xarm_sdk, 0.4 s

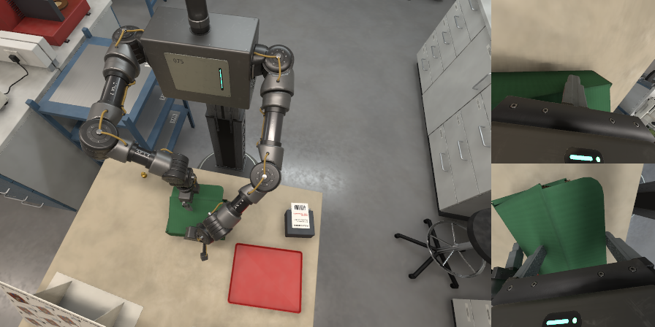R 444 -12 1012, -1 0 -100, -100 -10 1, 110. L 604 17 933, 5 -50 -86, 8 -86 50, 0. Base. Camera 755 279 2036, -44 -8 -89, -19 98 0
right.set_servo_cartesian([444.0, -11.6, 1012.3, 179.3, 0.0, -84.5])
right.set_gripper_position(846)
left.set_servo_cartesian([604.2, 16.7, 933.0, 149.8, 0.1, 5.6])
left.set_gripper_position(0)
base.move(0.0, 0.0, 0.0)

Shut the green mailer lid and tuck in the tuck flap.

right.set_servo_cartesian([452.5, -10.9, 999.1, 187.5, -0.2, -84.5])
right.set_gripper_position(844)
left.set_servo_cartesian([604.1, 16.7, 933.0, 149.8, 0.0, 5.6])
